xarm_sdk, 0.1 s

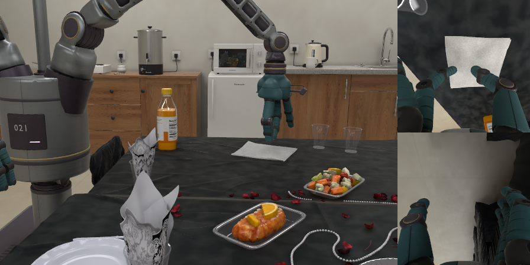R 742 125 49, 0 0 -100, 0 100 0, 202, tips 0 -119 232, 37 116 235, 0 116 235, -37 116 235. L 86 947 23, 2 -1 -100, 93 -36 2, 40, tips 0 36 232, 37 -164 207, 0 -33 234, -37 -164 207. Camera 1581 775 364, -97 -7 -22, -8 100 0
right.set_servo_cartesian([741.7, 125.1, 48.7, -179.9, -0.1, -180.0])
right.set_gripper_position(850)
right.move_thumb(0.0, -119.0, 232.1)
right.move_index(36.8, 116.3, 234.7)
right.move_middle(0.0, 116.3, 234.7)
right.move_ring(-36.8, 116.3, 234.7)
left.set_servo_cartesian([86.1, 946.5, 23.2, 179.1, 0.0, 68.8])
left.set_gripper_position(168)
left.move_thumb(0.0, 35.7, 232.1)
left.move_index(36.8, -164.2, 206.7)
left.move_middle(0.0, -32.5, 234.5)
left.move_ring(-36.8, -164.2, 206.7)

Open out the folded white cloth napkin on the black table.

right.set_servo_cartesian([741.7, 125.1, 48.6, -180.0, -0.1, -180.0])
left.set_servo_cartesian([86.3, 946.6, 6.3, 179.1, 0.0, 68.7])
left.move_thumb(0.0, 35.9, 231.6)
left.move_index(36.9, -164.5, 206.4)
left.move_middle(0.0, -32.4, 234.6)
left.move_ring(-36.9, -164.5, 206.4)
